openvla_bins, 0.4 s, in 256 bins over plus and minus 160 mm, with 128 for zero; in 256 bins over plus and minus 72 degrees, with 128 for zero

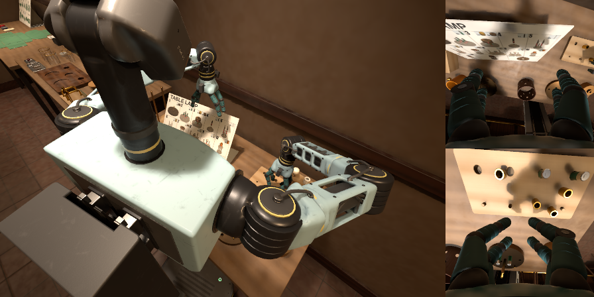R 231 152 891, -12 75 65, 80 46 -38, 26, tips 19 -21 131, 19 21 131, -19 21 131, -19 -21 131. L -63 -178 870, -2 69 72, 88 36 -31, 112, tips 19 66 131, 19 -66 131, -19 -66 131, -19 66 131. Base. Camera 857, 2 -69 -72

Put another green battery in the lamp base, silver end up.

157 123 150 123 174 183 59 128 128 128 128 128 128 128 128 128 128 128 128 128 128 128 128 128 128 255 128 128 128 128 128 128 128 128 128 128 128 128 128 128 128
